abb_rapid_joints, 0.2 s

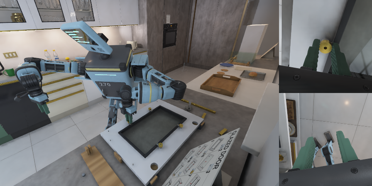R joints 147 57 -116 111 -76 83 -115, 473 -301 163, 0 0 -100, -26 -97 0, 40. L joints 101 56 -78 134 -99 95 43, 373 220 69, 0 0 -100, 55 83 0, 22. Torso joints 382. Base. Camera 978 446 610, -86 -21 -47, -21 98 -5
T_ROB_R: MoveAbsJ [147.4,57.0,-115.7,111.2,-76.3,83.5,-115.1], vmax, fine, tool0;
T_ROB_R: g_MoveTo 40.3;
T_ROB_L: MoveAbsJ [101.2,56.0,-77.7,133.7,-98.9,94.8,42.6], vmax, fine, tool0;
T_ROB_L: g_MoveTo 21.9;
Set_torso [382.0];
Set_base [0.0,0.0,0.0];

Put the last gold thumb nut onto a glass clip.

T_ROB_R: MoveAbsJ [147.4,57.0,-115.7,111.1,-76.3,83.5,-115.1], vmax, fine, tool0;
T_ROB_L: MoveAbsJ [101.3,56.0,-78.0,133.6,-99.0,94.5,23.0], vmax, fine, tool0;
T_ROB_L: g_MoveTo 16.1;
Set_base [-0.2,0.1,0.0];
